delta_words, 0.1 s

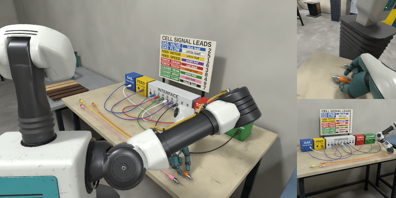R 145 563 567, 32 87 -38, -76 0 -65, 10, tips 15 29 124, 15 65 125, 6 44 74, -10 40 66, -21 39 59. Base. Camera 587, 0 42 91, 100 -1 0

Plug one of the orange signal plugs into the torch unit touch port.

R right 1 down 9 away 1 tipaway 0 open 1t500500500i500501500m500500500l500500500 B500500500
